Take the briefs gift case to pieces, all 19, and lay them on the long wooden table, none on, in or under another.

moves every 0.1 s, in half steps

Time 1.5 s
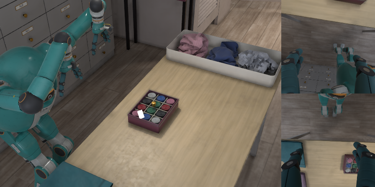C538 R412744578500600500541500591126t500425646i512574647m488574647e387720518 L439744666500600499459499409126t500575645i512426647m488426647e430721731

hold
B502502500
B505506500
B511511500
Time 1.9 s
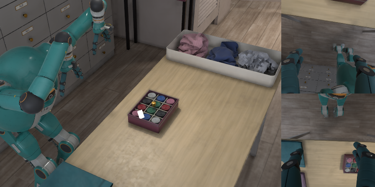C538 R413744578500600500541500591126t500425646i512574647m488574647e388720518 L441743666500600499459499409126t500575645i512426647m488426647e431721732

B517517500
B521522500
B525527500
B529530500
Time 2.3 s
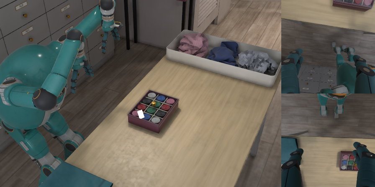C538 R427744584500600500541500591126t500425646i512574647m488574647e400720523 L454744672500600499459499409126t500575645i512426647m488426647e443721736

B532533500
B533535500
B534536500
B534535500
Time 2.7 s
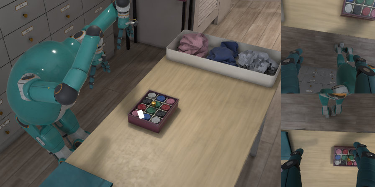C538 R447744592500600500541500591126t500425646i512574647m488574647e419720531 L474744680500600499459499409126t500575645i512426647m488426647e462721744

B532534500
B530532500
B528529500
B525525500
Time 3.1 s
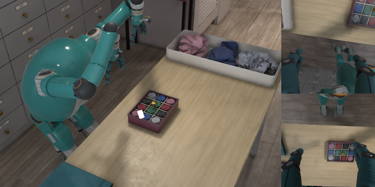C538 R463744599499600500541500591126t500425646i512574647m488574647e437720538 L490744686500600499459499409126t500575645i512426647m488426647e480721752

B520521500
B515516500
B510511500
hold
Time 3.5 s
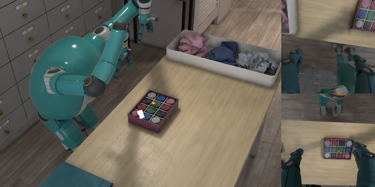C538 R472744603499600500541500591126t500425646i512574647m488574647e447720542 L499744690499600499459499409126t500575645i512426647m488426647e490721756

hold
hold
hold
hold
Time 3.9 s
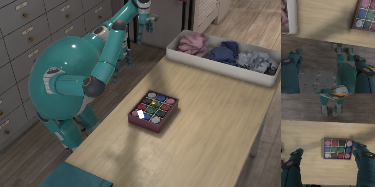C538 R472744602500600500541500591126t500425646i512574647m488574647e447720542 L499744690500600499459499409126t500575645i512426647m488426647e490721756

hold
hold
hold
hold
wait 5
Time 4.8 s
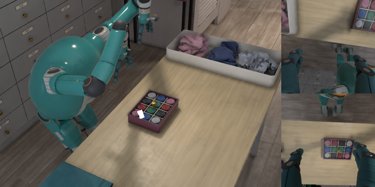C538 R472744602500600500541500591126t500425646i512574647m488574647e447720542 L499744690500600499459499409126t500575645i512426647m488426647e490721756

R524528502t500502500i500498500m500498500e495496496 Lt500497500i500503500m500503500
R549560505t500511500i500489500m500489500e490488497 Lt500489500i500511500m500511500
R568582506t500512500i500488500m500488500e495486504 Lt500488500i500512500m500512500
R576592507t500511499i500489499m500489499e509496511 Lt500489500i500511500m500511500
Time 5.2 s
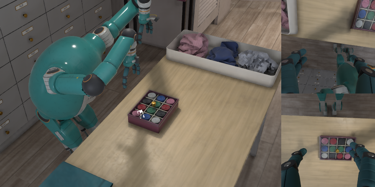C538 R483758603499600500541500591110t500436646i512563647m488563647e446718542 L499744690500600499459499409110t500564646i512437647m488437647e490721756

R580596506t500508499i500490499m500490499e528524516 Lt500492500i500511500m500511500
R583600506t500506500i500489500m500489500e540548519 Lt500494500i500511500m500511500
R582600508500500497500t500506500i500488500m500488500e544556524 Lt500495500i500511500m500511500
R579596507t500506500i500487500m500487500e540554525 Lt500494500i500511500m500511500
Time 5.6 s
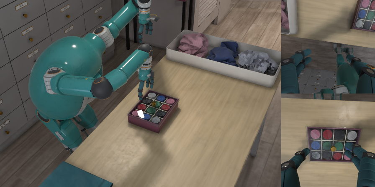C538 R500779605499600500541500591089t500444646i512550647m488550647e453726547 L499744690500600499459499409090t500557646i512450647m488450647e490721756

R563578507t500507500i500488500m500488500e532542526 Lt500493499i500511495m500511495
R546560505t500508500i500488500m500488500 Lt500492499i500511491m500511491
R525532503t500508500i500488500m500488500 Lt500492500i500513485m500513485
Rt500509500i500489500m500489500 Lt500491496i500510488m500510488
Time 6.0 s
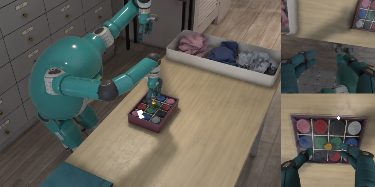C538 R509790606500600500541500591066t500453646i512536647m488536647e459733551 L499744690500600499459499409065t500548645i512466636m488466636e490721755

Rt500509500i500495500m500495500 Lt500491493i500504493m500504493
R500500500t500509500i500495500m500495500 Lt500491490i500502497m500502497
Rt500512500 Lt500490487
Rt500502500 Lt500491496i500503499m500503499
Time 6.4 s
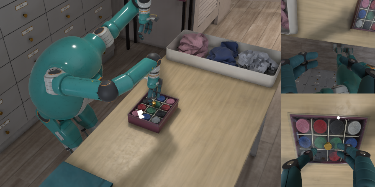C538 R509790606500600500541500591048t500464646i512530647m488530647e459733551 L499744690500600499459499409048t500534633i512469631m488469631e490721756

Rt500509498i500491498m500491498 Lt500502501i500500499m500500499
Rt500502500i500499500m500499500 Lt500500499i500499500m500499500
R500502500t500508499i500496499m500496499 Lt500498499i500502500m500502500
R500510500t500504501i500497501m500497501 Lt500500498i500499501m500499501
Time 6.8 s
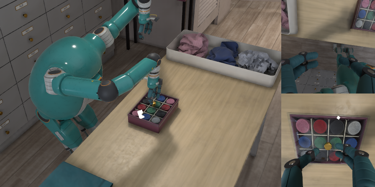C538 R509790606500600500541500591039t500470645i512526646m488526646e459733551 L499744690500600499459499409045t500533633i512470630m488470630e490721756

R498522501t500504501 Lt500500499i500501500m500501500
R498530501t500504501i500496501m500496501 Lt500499497i500499500m500499500
R500530500t500505500i500495500m500495500
R502522499t500506500i500495500m500495500 Lt500499498
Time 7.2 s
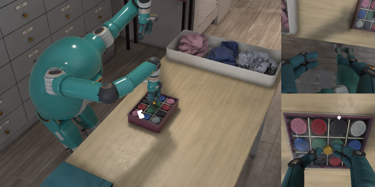C538 R509796606500600500541500591029t500475646i512521647m488521647e459737551 L499744690500600499459499409045t500532630i512470631m488470631e490721756

R500514500t500506500i500495500m500495500
R500508500t500506500i500495500m500495500
Rt500506500i500495500m500495500
Rt500506500i500495500m500495500
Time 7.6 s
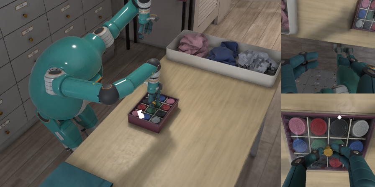C538 R509797606500600500541500591018t500481646i512515647m488516647e459738551 L499744690500600499459499409046t500532630i512469631m488469631e490721756

Rt500500499i500495500m500495500
Rt500504498i500497499m500497499
Rt500511496i500493497m500493497
Rt500518493i500490495m500489495
Rt500519492i500489495m500488495
Rt500518493
Rt500517493i500488495 L499502496500502500500
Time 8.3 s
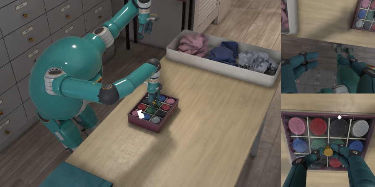C538 R509797606500600500541500591014t500483645i512514646m488514647e459738551 L499744690500600499459499409046t500532630i512469631m488469631e490721756

L501516472499510498500
R500496500 L504532444499518496500
R500486500 L508546418498526494500
R499472498 L507556401497532492500
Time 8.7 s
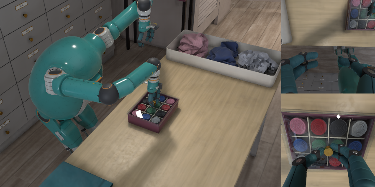C538 R509796606500600500541500591014t500483645i512514646m488514647e459737551 L500752676503600498445500416046t500532630i512469631m488469631e497721749

R498456497 L506560397495534491500e552500430
R493448488 L505560395494536492500
R474458457 L505560395494536492500
R452480421 L506562394494534492500
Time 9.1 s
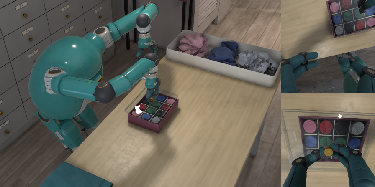C538 R505787599500600500541500591014t500483645i512514646m488514647e456733547 L502765654508600494425502434046t500532630i512469631m488469631e508723731

R440496400e428496417 L508560393492534493500
R438502396e418496420 L506558394492534493500e532526417
R438504397e413500426 L506560397491536492500e525526418
R438502397e409502434 L508560395489536493500
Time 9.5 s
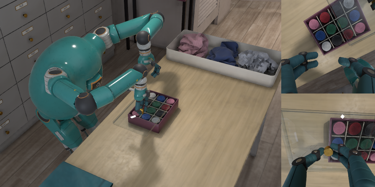C538 R493787579500600500541500591014t500483645i512514646m488514647e438732530 L503776633510599488412503453046t500532630i512469631m488469631e516729712

R438504397e405504442 L509560394491534495500
R439504398e402500452 L509560397491534495500
R439506398e398498460 L507560401492534496500
R438502396e397498468 L508554405492532496500
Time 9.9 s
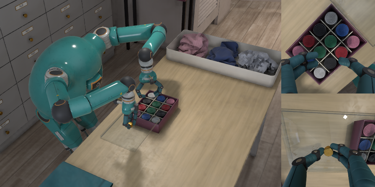C538 R478788554500600500541500591014t500483645i512514646m488514647e416733518 L504791608508597479402504480046t500532630i512469631m488469631e519738695

R438504396e399498477 L507544421492526496500
R440512400e405498485 L506534440493520498500
R451532417e425502492 L506518468496510498500
R460554435 L504506489
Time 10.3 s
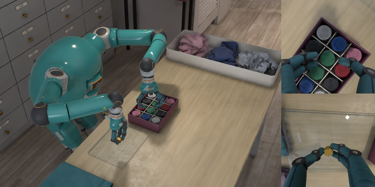C538 R466794534500600501541499591014t500483645i512514646m488514647e396733514 L505797597507597475400505492046t500532630i512469631m488469631e518743685

R478570462 L503502500
R492572483
R498556497m500487494
R500532500
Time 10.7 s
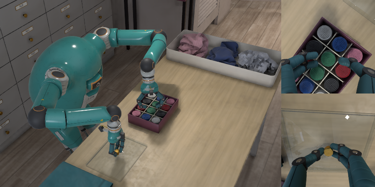C538 R463807531500600500541500591014t500483645i512514646m488514646e392736514 L506797597507596475400505491046t500532630i512469631m488469631e518743685

R501514502
hold
hold
hold
R500500500t500508497i500494498m500493498 L501510502500502500500
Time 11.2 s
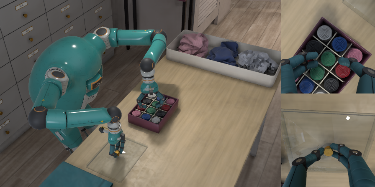C538 R463809531500600500541500591014t500483645i512514646m488514646e393737513 L505797597507596475400505491046t500532630i512469631m488469631e518743685

Rt500499500i500499500m500499500 L502522503500504500500
Rt500498500i500502500m500501500 L502528503
Rt500498500i500503500m500503500 L501524502
R500492500t500497500i500504500m500504500 L500518500
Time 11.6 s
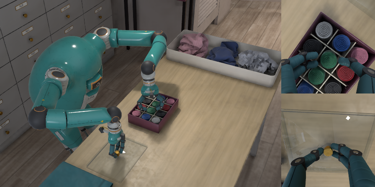C538 R463809531500600500541500591018t500480646i512515647m488516647e393737513 L506802598506596474400505493046t500532630i512469631m488469631e519746686

R498480501t500493500i500510500m500509500 L500514500
R498454501t500491500i500512500m500511500 L500508500
R500432500i500509500
R500426500
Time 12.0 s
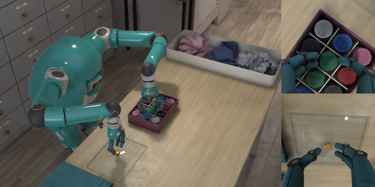C538 R463801531500600500541500591034t500473646i512525647m488524647e392734514 L506804598506596474400505493046t500532630i512469631m488469631e519747686

R500434500
R499460498
hold
R500500500
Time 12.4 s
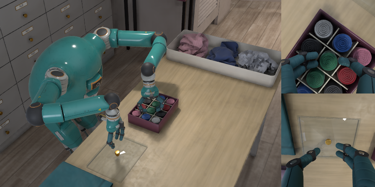C538 R463790531500600500541500591040t500471646i512528647m488528647e391733514 L506804598506596474400505493046t500532630i512469631m488469631e519747686

hold
Rt500505500i500496500m500495500 Lt500497500i500504500m500504500
Rt500511500i500495500 L500502500i500505500m500505500
Rt500505500i500495500m500495500 Lt500493500i500505500m500505500
Rt500506500i500495500m500495500 L500502500i500505500m500505500
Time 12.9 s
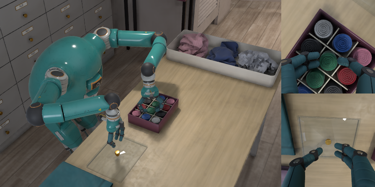C538 R463790531500600500541500591028t500478646i512524647m488524647e391733514 L506804598506596474400505493039t500529630i512473630m488473631e519747686

Rt500503500i500495500m500495500 Lt500501500i500505500m500501500
Rt500501500i500499500m500499500 Lt500501499i500505500m500501499
R500500500t500505499i500497499m500497499 Li500505500
Rt500501500i500497500m500497500 Li500505500
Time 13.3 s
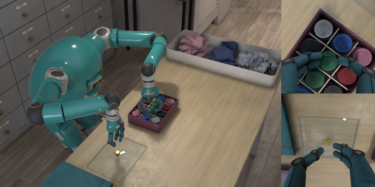C538 R463790531500600500541500591022t500481646i512520647m488520647e391733514 L506804598506596474400505493037t500530629i512479630m488473630e519747686

Rt500504499i500497499m500497499 L500502500i500505500
Rt500506498i500495499m500495499 Li500505500
Rt500499500i500499500m500499500 L500504500t500497500i500501500
Lt500494499i500502499m500502500
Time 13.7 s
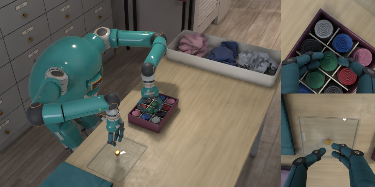C538 R463790531500600500541500591013t500485644i512516646m488516646e391733514 L506804598507596474400505493036t500530629i512482631m488473630e519747686

Ri500502501m500502501 L498506501m500503499
Lt500493498i500504498m500504499
L501508502500500500500
L501510502
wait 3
L501508502
L501504502
L501500502
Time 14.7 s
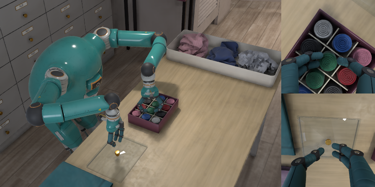C538 R463790531500600500541500591019t500482645i512517647m488517647e391733514 L506804598506596474400505493035t500529629i512481631m488473630e519748686

L500498500
L500492500
L499488498t500496499i500503499m500504499
L497482500t500498500m500504499
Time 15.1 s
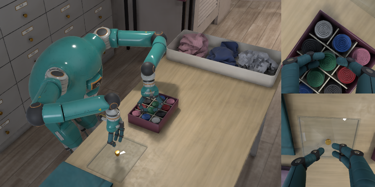C538 R463790531500600500541500591019t500482645i512517647m488517647e391733514 L506803598506596474400505493032t500527630i512484629m488472631e519747686

L497478500i500499501
L499474498t500498499
L500470500
L500466500
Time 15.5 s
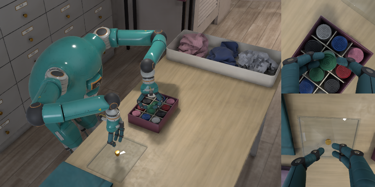C538 R463790531500600500541500591019t500482645i512517647m488517647e391733514 L505797598507596474400505493033t500528630i512484630m488472631e519744686

L500464500
L500462500
L502460499
L512454499
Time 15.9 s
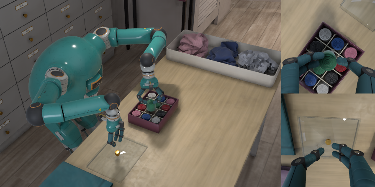C538 R463790531500600500541500591019t500482645i512517647m488517647e391733514 L506789598507596474400505493033t500528630i512483630m488472631e518740686

L526452498
L554470494
L578494490
L591506490
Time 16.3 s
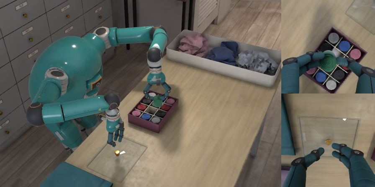C538 R463790531500600500541500591019t500482645i512517647m488517647e391733514 L517783596506596474400505493033t500528630i512483630m488472631e518738685

L591508490
L589508491
L588510490
L579520492t500497499m500505499
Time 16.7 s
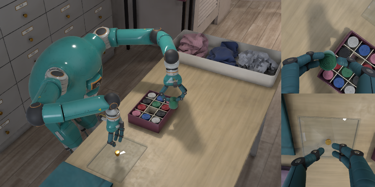C538 R463790531500600500541500591019t500482645i512517647m488517647e391733514 L534784595506596474400505493033t500528630i512483630m488472631e517740682

L566534494i500501499m500505498
L542550495t500496498
L520560497
L506564498500500500500
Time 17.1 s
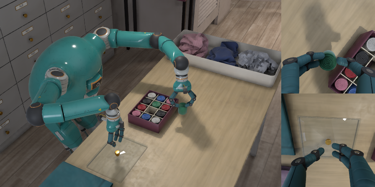C538 R463790531500600500541500591019t500482645i512517647m488517647e391733514 L546793593506596474400505493033t500528630i512484629m488472631e517746678

L503562500t500498499i500499500m500504498
L500548500i500499501
L497530500
L499514498m500504499
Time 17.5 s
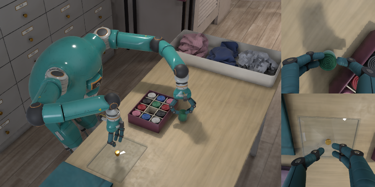C538 R463790531500600500541500591019t500482645i512517647m488517647e391733514 L547805593506596474400505493033t500528630i512483630m488472631e517751679

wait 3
L500502500t500499500m500502500
Lt500501500m500501500
Lt500502500i500498500m500498500
L500500500t500503500i500497500m500497500
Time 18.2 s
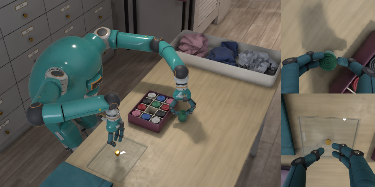C538 R463790531500600500541500591019t500482645i512517647m488517647e391733514 L547806593506596474400505493034t500529630i512483630m488472631e517752679

L500492500t500504500i500495500m500495501
L500480500t500505499i500488500m500494504
L500460500t500502500i500488501m500497502
L495444504i500491500m500501499
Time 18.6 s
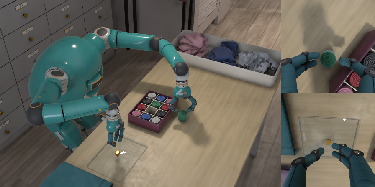C538 R463790531500600500541500591019t500482645i512517647m488517647e391733514 L547801593506596474400505493046t500533629i512473630m488466633e517749679

L474440515t500499500
L448452528
L424480539e510480558
L409506545500500500500
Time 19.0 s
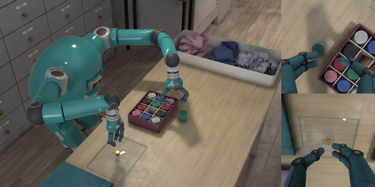C538 R463790531500600500541500591019t500482645i512517647m488517647e391732514 L534792600507596474400505493046t500532629i512469630m488469631e519744687

L404520549
L405522548
L424516539
L444512528
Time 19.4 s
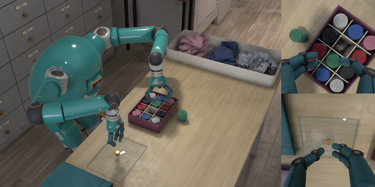C538 R463790531500600500541500591019t500482645i512517647m488517647e391732514 L515796609507596474400505493046t500532629i512469630m488469631e520744698

L471508515
hold
L500500500
L500500500500500500500
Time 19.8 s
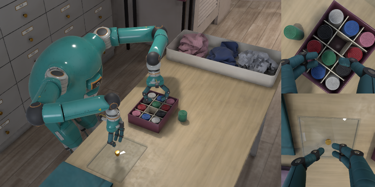C538 R463790531500600500541500591019t500482645i512517647m488517647e391732514 L513796610506596474400505493046t500532629i512469630m488469631e520744700

hold
hold
L500514497
L500526497
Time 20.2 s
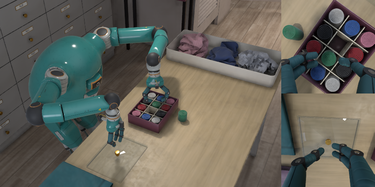C538 R463790531500600500541500591019t500482645i512517647m488517647e391732514 L513798610507596474400505493046t500532629i512469630m488469631e520745699

L500530500
L500526500
L500520500
L500514500
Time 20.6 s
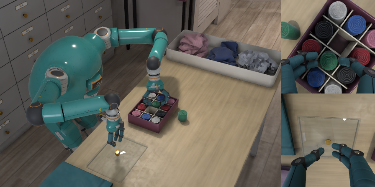C538 R463790531500600500541500591019t500482645i512517647m488517647e391732514 L513803610507596474400505493046t500532629i512469630m488469631e520748699

hold
hold
hold
L500502500t500496500i500505500m500505499
hold
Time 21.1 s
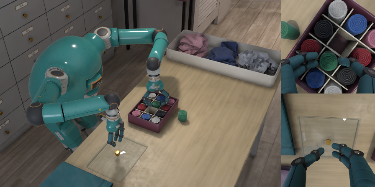C538 R463790531500600500541500591019t500482645i512517647m488517647e391732514 L513804610507596474400505493045t500532629i512470630m488470631e520748699

L500502500t500493500m500505500
Li500505500m500505500
Lt500501500i500505500m500500501
Lt500501500
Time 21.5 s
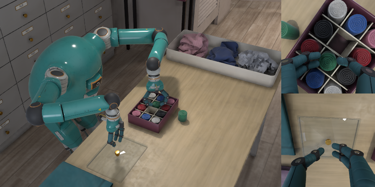C538 R463790531500600500541500591019t500482645i512517647m488517647e391732514 L513804610507596474400505493037t500528630i512476630m488472631e520748699

Li500505500m500500499
L500502500i500505501
L500504500
Li500505500
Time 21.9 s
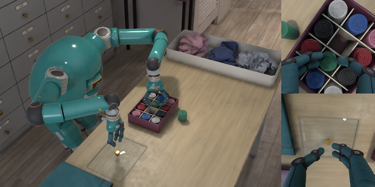C538 R463790531500600500541500591019t500482645i512517647m488517647e391732514 L513804610507596474400505493036t500529630i512481631m488472630e520749699

L500504500t500497499i500501499m500501500
L500506500t500495499i500502499m500502500
Lt500494498i500503498m500503499
L500508500t500495499
L500510500t500495499i500504498m500504499
